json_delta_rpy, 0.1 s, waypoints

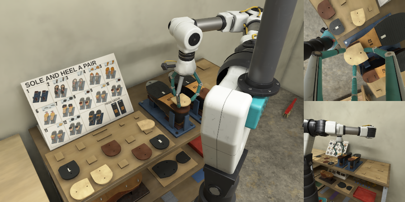R 276 -260 166, 1 -1 -100, 15 -99 1, 69, tips 0 -39 198, 36 22 199, -36 21 199. Base. Camera -67 510 823, 42 -66 -62, -84 -54 0

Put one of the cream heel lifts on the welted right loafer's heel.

{"arm": {"position": {"x": 0.0, "y": 0.5, "z": -3.8}, "rotation": {"roll": 0.0, "pitch": -0.4, "yaw": -0.5}, "grip": 0.31, "thumb": {"thumb_x": 0.0, "thumb_y": 16.4, "thumb_z": -3.1}, "index": {"index_x": -24.7, "index_y": -13.4, "index_z": -5.9}, "middle": {"middle_x": 22.8, "middle_y": -14.1, "middle_z": -5.6}}, "base": {"forward": 0.0, "left": 0.5, "turn_left": 0.0}}
